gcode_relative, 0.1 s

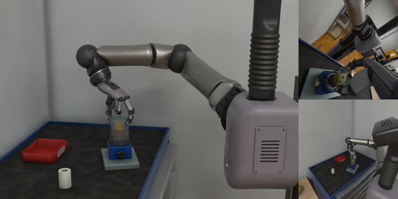R 401 -239 131, 0 0 -100, -86 51 0, 50, tips 13 9 104, 20 70 105, 5 71 105, -9 37 47. Base. Camera 331 1065 532, -1 -97 -25, -100 1 0

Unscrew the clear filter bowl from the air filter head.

G91 G1 X0.0 Y0.0 Z0.0 A0.0 B0.0 C0.0 S34.5
M100 (thumb) 0.1 -6.1 2.0
M100 (index) 0.3 3.9 1.1
M100 (middle) -0.1 3.7 1.2
